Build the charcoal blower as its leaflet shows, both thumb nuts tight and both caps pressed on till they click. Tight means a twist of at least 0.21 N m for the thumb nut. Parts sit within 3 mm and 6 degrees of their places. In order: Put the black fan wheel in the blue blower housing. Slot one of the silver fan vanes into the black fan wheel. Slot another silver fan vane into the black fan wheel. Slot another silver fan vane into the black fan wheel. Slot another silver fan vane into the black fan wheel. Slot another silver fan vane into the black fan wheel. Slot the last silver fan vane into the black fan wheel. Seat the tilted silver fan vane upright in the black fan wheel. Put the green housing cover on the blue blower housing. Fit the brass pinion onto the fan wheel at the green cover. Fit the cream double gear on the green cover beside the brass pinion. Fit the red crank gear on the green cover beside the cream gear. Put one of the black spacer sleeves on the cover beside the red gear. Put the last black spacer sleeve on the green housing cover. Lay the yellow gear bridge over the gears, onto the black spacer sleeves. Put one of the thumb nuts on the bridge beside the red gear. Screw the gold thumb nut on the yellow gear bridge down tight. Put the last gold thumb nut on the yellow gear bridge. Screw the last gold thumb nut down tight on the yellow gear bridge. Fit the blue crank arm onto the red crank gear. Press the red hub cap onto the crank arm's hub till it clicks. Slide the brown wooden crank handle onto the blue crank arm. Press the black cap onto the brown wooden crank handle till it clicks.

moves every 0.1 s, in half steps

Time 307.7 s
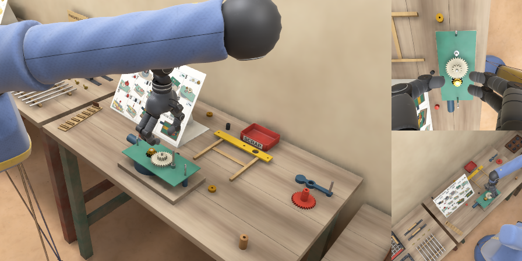C535 R480685502499600500428499431046t500465659i515533660m485534660e524558413

R497498500
Rt500497503i500503503m500503503
Rt500484513i500516513m500516513
Rt500467519i500537519m500537519
Rt500451514i500546514m500546514
Rt500464506i500539505m500539505
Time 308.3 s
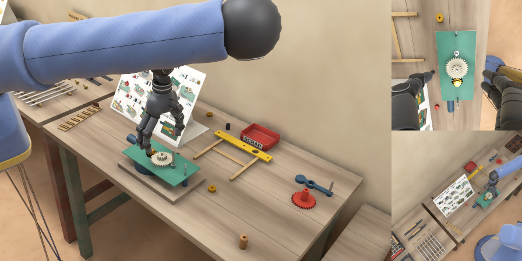C535 R480685502499600500428499431130t500424679i515575679m485576679e524558413

Rt500480500
Rt500490498i500509499m500509499
Ri500503500
Rt500497499i500499500m500499500
R509496498t500511500i500490500m500490500
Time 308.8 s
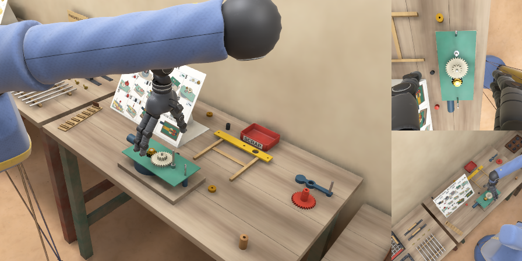C535 R480685502499600500428499431152t500409677i515589678m485589678e524558413

R527494494t500512500i500488500m500488500
R553492490501498499500t500511499i500489499m500489499
R576490485t500508499i500489499m500490499
R590488483500498500500t500506500i500489500m500489500e491504440
R597488482499496499500t500506500i500488500m500488500e491502449
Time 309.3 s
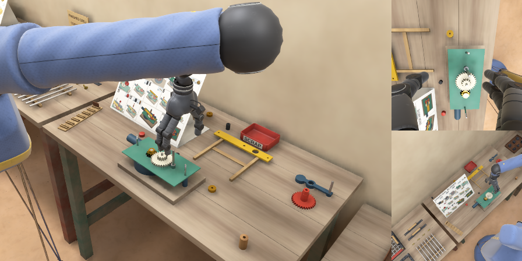C535 R498683498499600500429499429122t500426677i515570678m485570678e523560402

R598492483t500506500i500487500m500488500e491506454
R598494483500498497500t500507500i500488500m500488500e492510459
R600496482t500508500i500487500m500488500e495510464
R599502478499498499500t500508500i500487500m500488500e496510471
R597508476t500509500i500488500m500488500e497514479
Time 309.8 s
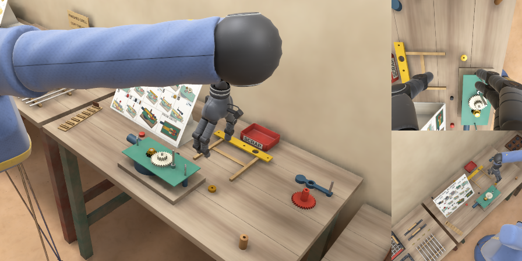C535 R525683493499600500431499428092t500437677i515550678m485552678e521561392

R599510478t500509500i500488500m500488500e498514483
R600510476500498497500t500510500i500488500m500488500e499510487
R597512476t500510500i500490500m500489500e502512493
R597512476t500510500i500495500m500495500e503512497
R596512475t500511500i500497500m500495500e504512504
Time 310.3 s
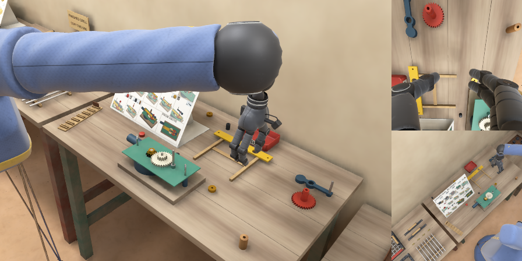C535 R552687487499600500432499427064t500451677i515537678m485538678e521563390

R595512476t500512500e505512509
R595512476500498497500t500501500i500498500m500498500e506512516
R597514476t500505499i500494499m500494499e507512523
R596512477t500502500i500499500m500499500e509512527
R592512479t500508498i500497499m500496499e510514532
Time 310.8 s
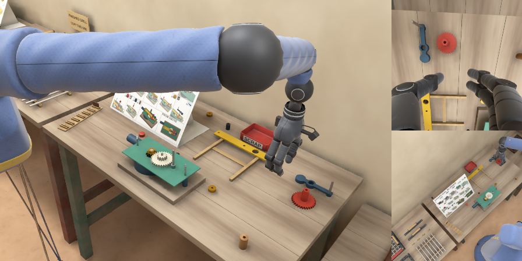C535 R576691481499600500432499426051t500460677i515533678m485533678e522565394

R583518478500498497500t500503500i500503500m500502500e511522530
R572530478t500502500e513544526
R565540479e513550529
R547546484i500501501
R530536491
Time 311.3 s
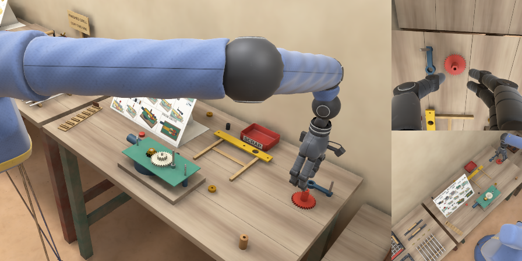C535 R596701475499600500433499426050t500463676i515536678m485535678e525574401

R513518496
R501506499
hold
hold
R497496500
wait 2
